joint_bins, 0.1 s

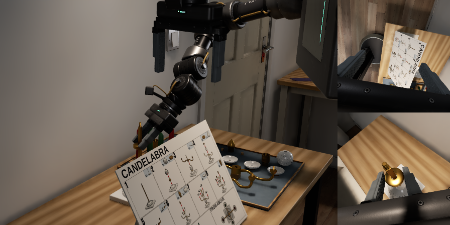R joints 71 40 -116 107 -6 -40 -85, 558 -167 979, 61 34 -71, 49 -87 0, 37. L joints 139 42 -121 126 -73 30 -130, 419 294 1308, 0 0 -100, 87 -50 0, 110. Torso joints 930. Camera 399 1167 1507, 6 -95 -31, -100 -7 3

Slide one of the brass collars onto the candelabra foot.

122 125 125 120 137 131 123 60 129 128 128 128 128 129 128 255 127
